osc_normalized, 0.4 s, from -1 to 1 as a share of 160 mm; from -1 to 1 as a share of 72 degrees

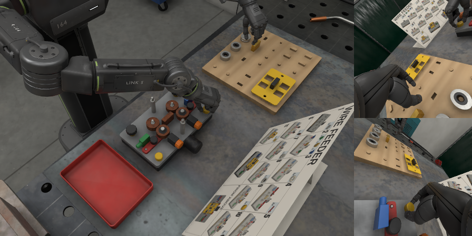R 585 100 66, 0 0 -100, 58 81 0, 9, tips 13 25 104, 13 56 105, 5 37 52, -8 36 47, -18 35 43. L 510 403 106, 6 -2 -100, -98 20 -7, 13, tips 12 -22 105, 13 -57 105, 6 -37 62, -8 -34 56, -18 -33 50. Base. Camera 905 -339 778, -41 40 -82, 70 71 0

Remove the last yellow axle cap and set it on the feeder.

[0.001, -0.001, -0.008, 0.000, 0.000, 0.000, 0.66, -0.001, -0.040, 0.004, -0.003, 0.038, 0.004, 0.000, 0.000, 0.000, 0.000, 0.000, 0.000, 0.000, 0.000, 0.000, -0.027, 0.262, -0.041, 0.002, 0.042, 0.150, 0.69, 0.000, 0.000, 0.000, 0.000, 0.000, 0.000, 0.000, 0.000, 0.000, 0.000, 0.000, 0.000, 0.000, 0.000, 0.000, 0.000, 0.000, 0.000]
